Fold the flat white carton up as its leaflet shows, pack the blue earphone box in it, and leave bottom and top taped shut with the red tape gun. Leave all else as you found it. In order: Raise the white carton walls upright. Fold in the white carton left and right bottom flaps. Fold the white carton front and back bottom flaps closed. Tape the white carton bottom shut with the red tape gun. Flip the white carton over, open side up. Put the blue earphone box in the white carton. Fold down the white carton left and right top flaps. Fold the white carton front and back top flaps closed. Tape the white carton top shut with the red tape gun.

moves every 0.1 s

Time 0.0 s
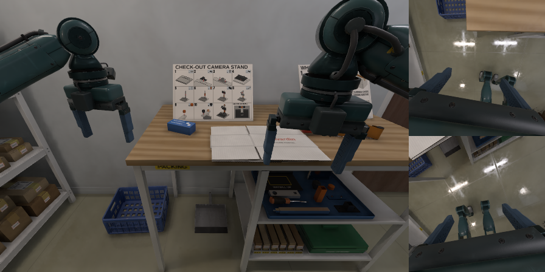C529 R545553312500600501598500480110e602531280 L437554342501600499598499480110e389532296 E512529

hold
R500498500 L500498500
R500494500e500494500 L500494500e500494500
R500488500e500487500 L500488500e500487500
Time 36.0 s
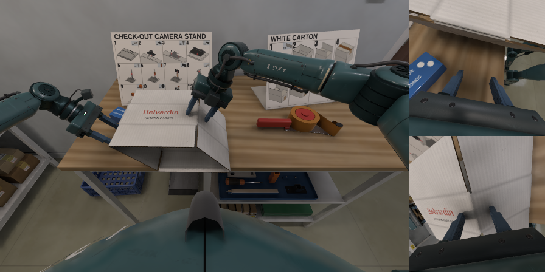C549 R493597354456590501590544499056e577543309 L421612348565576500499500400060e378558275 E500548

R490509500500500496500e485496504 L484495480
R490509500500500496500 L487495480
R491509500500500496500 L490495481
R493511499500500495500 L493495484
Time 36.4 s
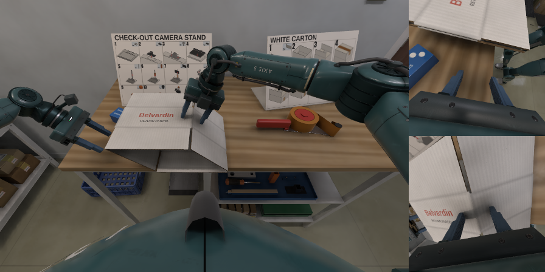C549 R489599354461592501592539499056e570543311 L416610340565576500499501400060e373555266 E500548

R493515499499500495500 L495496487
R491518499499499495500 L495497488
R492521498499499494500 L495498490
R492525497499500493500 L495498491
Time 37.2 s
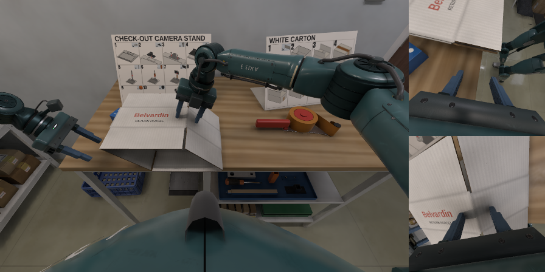C548 R484599356466594502594534500056e562542313 L413607331564577500499501400060e367551258 E500548

R498503504499500500500 L498503505
hold
hold
L501498499
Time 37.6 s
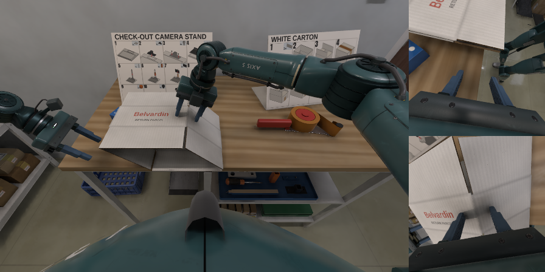C549 R485598356464593502593536499057e564542311 L413608331565576499499500400060e368551257 E500548

hold
hold
R503502499500500499500
R505500498500500500500
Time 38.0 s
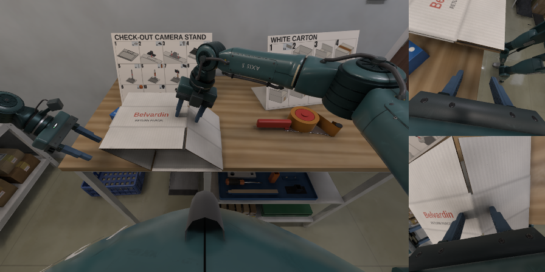C549 R485599355465593502593536499057e564541311 L413608331565576499499500400060e368551257 E500548

R510496497499500503500
R513492497499500505500
R515490497499500506500
R515490497499500506500
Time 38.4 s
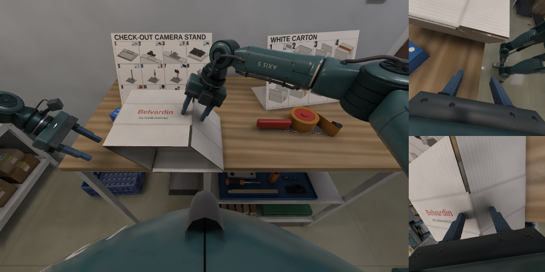C549 R490595354457590501590543498056e572542310 L413608331565576499499500400060e368551257 E500548

R515491499500500506500
R515492500500499505500
R516491500500500505500
R517492500500500505500
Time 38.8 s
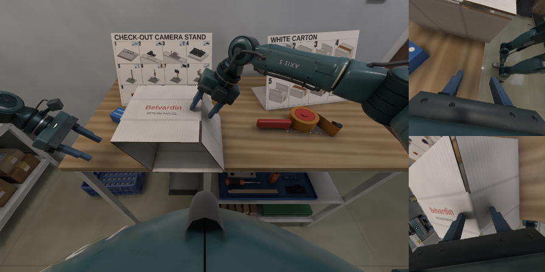C549 R497591354450587501587550499056e581543307 L413608331565576499499500400060e368551257 E500548

R517493500499500505500
R518495500499500505500
R518497500500500505500
R517498500500500504500
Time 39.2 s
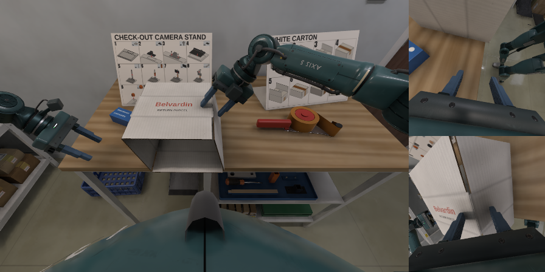C549 R505589354443582501582557499056e590545304 L413608331565576499499500400060e368551257 E500548

R517498500500500503500
R518498500500500503500
R519498500500500502500
R519499500500500501500
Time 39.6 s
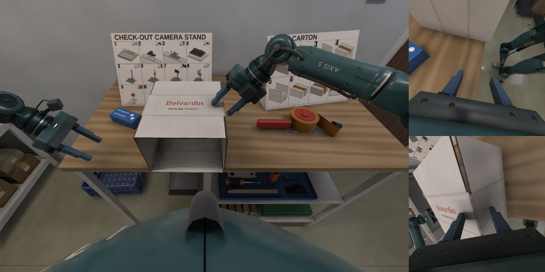C549 R513588354440580501580560499056e596546300 L413608331565576499499500400060e368551257 E500548

R518499500
R518499500
R517499500500500499500
R516499500500500498500e506494497
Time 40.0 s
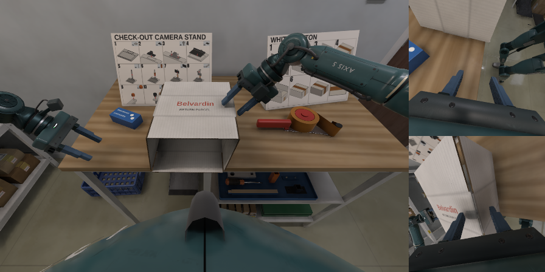C549 R521587354440580501580560499056e601546297 L413608331565576499499500400060e368551257 E500548

R515495501500500496500
R513491500500500494500
R512488500500500493500
R510486500500500493500
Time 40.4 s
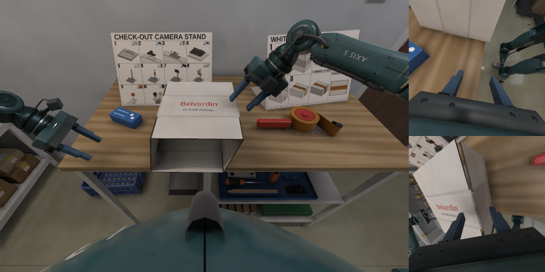C549 R526583354447585501585553499056e602541296 L413608331565576499499500400060e368551257 E500548

R507488501499500495500
R503492501499500497500
hold
R500499500
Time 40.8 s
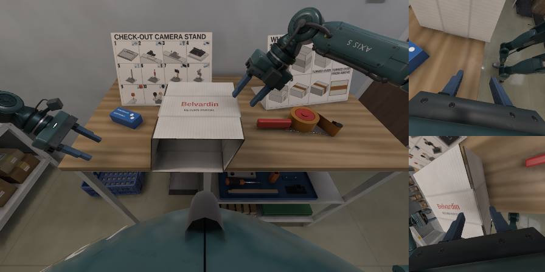C549 R528580354451587500587549498056e602538297 L413608331565576499499500400060e368551257 E500548

hold
hold
R501501500499501501500 L500499501499499499500
R502501500498503502500 L501498502497497498500
R503502500495506504500 L503496503494496497500
